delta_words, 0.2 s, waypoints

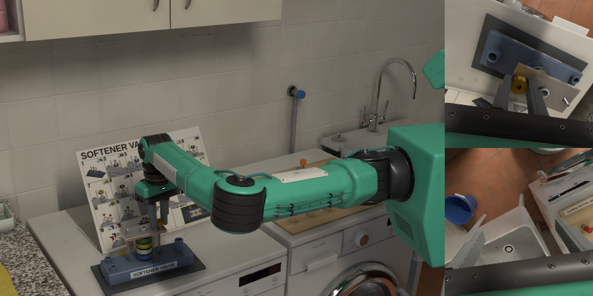R 819 653 1759, 0 100 0, -97 0 -26, 110. L -154 726 1308, 1 100 0, -74 1 -67, 23. Base. Camera 869, 1 37 93, 100 -2 0

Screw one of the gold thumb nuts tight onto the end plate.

R right 0 L down 1 tipaway 0 open 13 B500500500
